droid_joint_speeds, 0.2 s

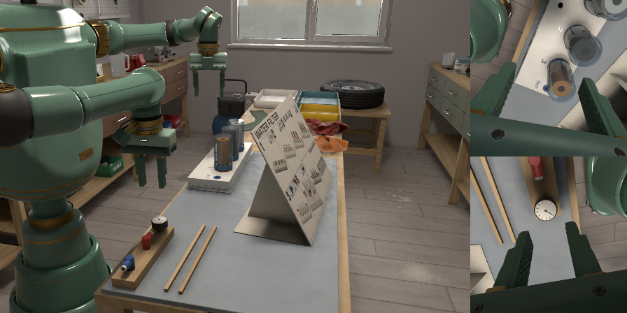R joints 83 38 -88 115 -134 106 131, 401 -130 168, 0 2 -100, -100 -4 0, 36. L joints 93 67 -79 118 136 -123 -163, 402 313 280, 0 0 -100, 98 22 0, 67. Torso joints 381. Base. Camera 773 -874 539, -22 91 -36, 97 23 0

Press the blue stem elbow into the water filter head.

[-0.32, 0.73, 0.19, 0.11, 0.20, -0.48, -0.38, 0.68, -0.01, 0.01, 0.00, 0.00, 0.00, 0.00, -0.02, 0.39, 0.000, 0.000, 0.000, 0.00]
